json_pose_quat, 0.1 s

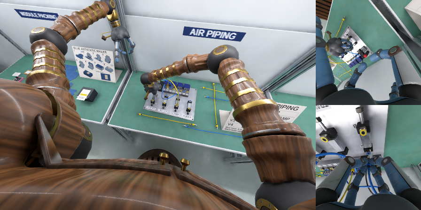R 675 198 108, 43 -5 -90, 75 58 32, 10, tips 0 -14 178, 15 1 178, 0 15 178, -13 -1 178. L 778 440 351, -17 -25 -95, -4 97 -25, 20, tips 0 20 163, 146 0 157, 0 -20 163, -146 0 158. Base. Camera 104 21 870, 49 13 -87, 25 -97 0
{"right": {"position": [0.675, 0.198, 0.108], "rotation": [0.207, 0.452, 0.864, 0.077], "gripper": 0.010, "thumb": [0.000, -0.014, 0.178], "index": [0.015, 0.001, 0.178], "middle": [0.000, 0.015, 0.178], "ring": [-0.013, -0.001, 0.178]}, "left": {"position": [0.778, 0.440, 0.351], "rotation": [0.088, 0.009, -0.988, 0.128], "gripper": 0.020, "thumb": [0.000, 0.020, 0.163], "index": [0.146, 0.000, 0.157], "middle": [0.000, -0.020, 0.163], "ring": [-0.146, 0.000, 0.158]}, "base": [0.000, 0.000, 0.000]}

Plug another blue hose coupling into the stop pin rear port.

{"right": {"gripper": 0.000, "thumb": [0.000, 0.003, 0.168], "index": [-0.009, 0.000, 0.162], "middle": [0.000, -0.008, 0.163], "ring": [0.011, 0.000, 0.162]}, "left": {"position": [0.777, 0.439, 0.351], "thumb": [0.000, 0.020, 0.162], "middle": [0.000, -0.019, 0.163]}}
